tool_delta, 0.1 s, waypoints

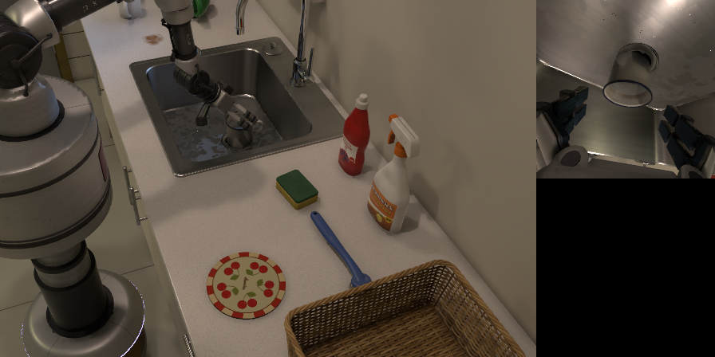R -49 1033 1305, 46 78 42, -67 0 74, 120. Camera 1879, 3 71 71, 100 -4 0

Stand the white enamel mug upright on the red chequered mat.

R518500536500501500486
